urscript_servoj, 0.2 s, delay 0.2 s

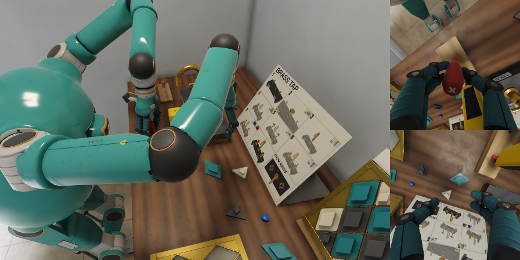R joints 116 55 -67 88 103 -102 -51, 525 -121 222, 0 0 -100, -38 93 0, 59, tips 0 -39 146, 12 37 146, -12 37 146. L joints 139 43 -93 120 -64 69 153, 323 -15 153, -3 -2 -100, 58 81 -3, 17, tips 0 18 145, 12 -18 146, -12 -16 146. Torso joints 421. Base. Camera 342 -656 692, 15 74 -65, 98 -21 -2
servoj([2.0299, 0.9533, -1.1762, 1.5349, 1.7903, -1.7820, -0.8888]) # right
rq_move(136) # right
set_thumb([0.000, -0.039, 0.146]) # right
set_index([0.012, 0.037, 0.146]) # right
set_middle([-0.012, 0.037, 0.146]) # right
servoj([2.4305, 0.7479, -1.6245, 2.0961, -1.1201, 1.1963, 2.6767]) # left
rq_move(220) # left
set_thumb([0.000, 0.018, 0.145]) # left
set_index([0.012, -0.018, 0.146]) # left
set_middle([-0.012, -0.016, 0.146]) # left
set_torso([0.421])
set_base([0.000, 0.000, 0.0000])

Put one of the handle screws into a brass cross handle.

servoj([2.4296, 0.7487, -1.6239, 2.0962, -1.1200, 1.1961, 2.6760]) # left
rq_move(214) # left
set_thumb([0.000, 0.020, 0.145]) # left
set_index([0.012, -0.020, 0.146]) # left
set_middle([-0.012, -0.018, 0.146]) # left
set_base([0.000, 0.000, 0.0006])
